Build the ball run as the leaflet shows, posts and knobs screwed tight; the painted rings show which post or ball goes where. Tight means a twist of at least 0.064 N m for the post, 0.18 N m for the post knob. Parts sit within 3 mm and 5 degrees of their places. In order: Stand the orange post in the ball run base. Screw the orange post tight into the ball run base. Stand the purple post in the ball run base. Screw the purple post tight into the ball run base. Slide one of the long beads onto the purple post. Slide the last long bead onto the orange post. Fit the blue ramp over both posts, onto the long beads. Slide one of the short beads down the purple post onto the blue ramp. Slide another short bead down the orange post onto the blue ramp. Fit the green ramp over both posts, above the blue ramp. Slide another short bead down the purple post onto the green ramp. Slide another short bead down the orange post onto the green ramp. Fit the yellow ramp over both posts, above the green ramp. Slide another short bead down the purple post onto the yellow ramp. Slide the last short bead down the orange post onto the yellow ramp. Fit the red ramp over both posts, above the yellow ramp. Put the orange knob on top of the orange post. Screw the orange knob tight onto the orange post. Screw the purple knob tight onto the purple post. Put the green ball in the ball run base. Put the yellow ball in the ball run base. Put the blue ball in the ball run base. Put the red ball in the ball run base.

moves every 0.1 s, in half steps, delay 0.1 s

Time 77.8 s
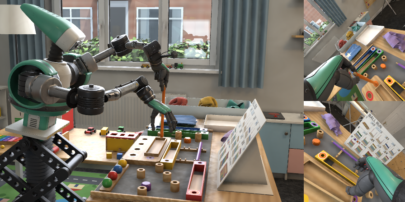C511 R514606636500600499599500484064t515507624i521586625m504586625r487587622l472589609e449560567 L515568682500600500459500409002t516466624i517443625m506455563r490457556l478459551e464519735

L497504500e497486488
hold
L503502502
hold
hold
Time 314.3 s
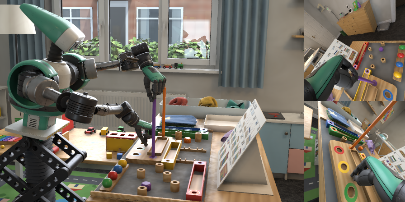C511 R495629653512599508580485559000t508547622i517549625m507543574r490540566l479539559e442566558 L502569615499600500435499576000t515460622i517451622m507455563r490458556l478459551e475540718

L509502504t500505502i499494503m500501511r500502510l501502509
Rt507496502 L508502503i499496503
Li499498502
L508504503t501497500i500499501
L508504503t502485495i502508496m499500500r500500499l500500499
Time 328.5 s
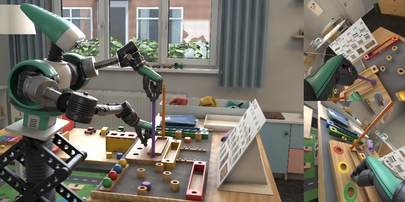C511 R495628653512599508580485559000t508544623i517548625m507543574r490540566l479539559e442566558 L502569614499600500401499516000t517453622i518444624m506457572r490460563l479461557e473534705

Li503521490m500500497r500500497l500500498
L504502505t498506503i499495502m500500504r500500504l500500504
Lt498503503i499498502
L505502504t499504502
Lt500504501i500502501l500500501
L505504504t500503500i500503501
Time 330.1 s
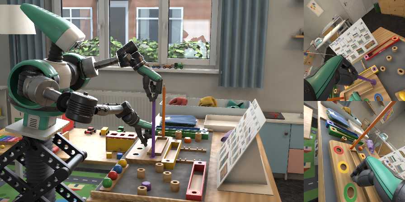C511 R495628653512599508580485559000t508543623i517548625m507543574r490540566l479539559e442566558 L502568614499600500401499515000t515458623i517446624m506457572r490460564l479461558e473534705

Lt500517501i498484501r500500502l500500502
Li499490501
Li500497501
hold
Li500501500
hold
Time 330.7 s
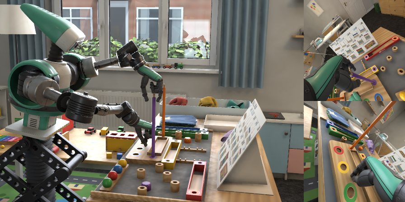C511 R495628653512599508580485559000t508543623i517548625m507543574r490540566l479539559e442566558 L502568614499600500401499515017t515475624i515430626m506457574r490460566l479461560e473534705

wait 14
L502502504
hold
hold
L503502502500502500500
L503502502500514500500
L503502502500526500500
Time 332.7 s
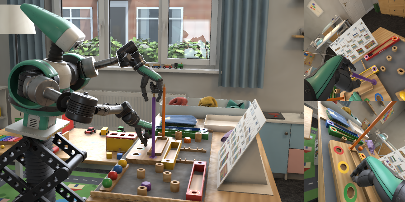C511 R495628653512599508580485559000t508543623i517548625m507543574r490540566l479539559e442566558 L502568614499600500401499517017t515476624i515430626m506457574r490460566l479461560e473534705

L503504502499530502500
L503504502499530502500
L503504502500532500500
L503502502498532499500
L503502502497532500500
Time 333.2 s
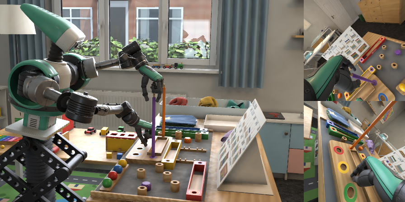C511 R495628653512599508580485559000t508543623i517548625m507543574r490540566l479539559e442566558 L502568614500600501410499544017t515476624i515430626m506457574r490460566l479461560e474536710

L503502502499532502500
L503502502500532500500e500502503
L502504501500532500500
L502502501499530502500
L503502502499528502500
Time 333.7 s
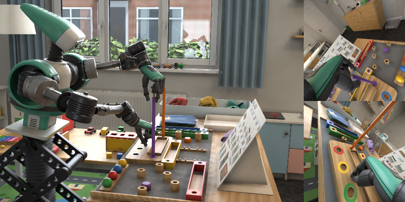C511 R495628653512599508580485559000t508543623i517548625m507543574r490540566l479539559e442566558 L502568614499600500427499568017t515476624i515430626m506457574r490460566l479461560e475539715

L503502502499518502500
L503504502
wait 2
L503502502t500498500i500503500
Lt500495500i500505500
Li500505500
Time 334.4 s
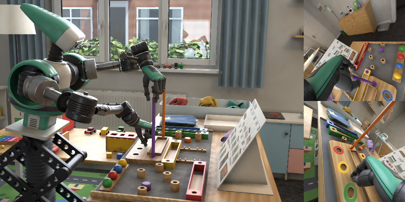C511 R495628653512599508580485559000t508543623i517548625m507543574r490540566l479539559e442566558 L502568614499600500434499575017t515475624i515431626m506457574r490460566l479461560e475542716

Lt500496500i500506500
Lt500496500i500506500
Lt500496500i500506500
Lt500496500i501506500
Lt500496500i501506500
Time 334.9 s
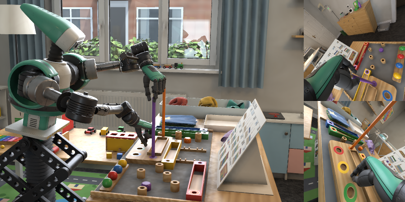C511 R495628653512599508580485559000t508543623i517548625m507543574r490540566l479539559e442566558 L502568614499600500434499575005t515468624i515440626m506457574r490460566l479461560e475542716

Lt500496500i501506500
Lt500496500i501506499
Lt500496500
Lt500496500
Lt500495500
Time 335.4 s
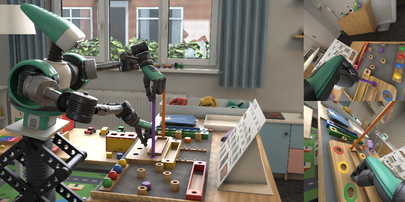C511 R495628653512599508580485559000t508543623i517548625m507543574r490540566l479539559e442566558 L502568614499600500434499575000t515462625i517449625m506457574r490460566l479461560e475542716

hold
Lt501492497i501507497m500500499r500500499l500500499
Lt502482493i503518493m500500497r500500497l500500497
Lt503473487i505527487
Lt503471486i506528485m500500497r500500497l501500497
Li506528485m500500497r500500497l501499498
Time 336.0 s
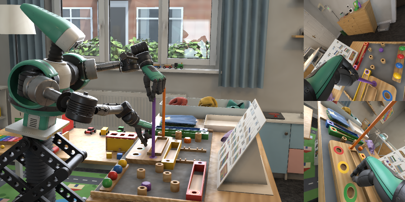C511 R495628653512599508580485559000t508543623i517548625m507543574r490540566l479539559e442566558 L502568614499600500434499575000t516459624i517450625m506457571r490460563l479461557e475542716

Lm500500497l501499498
Lm500500497r500500497l500500498
Lm500500497l500500498
Lm500500497r500499497l500500498
Lm500500497l500499498
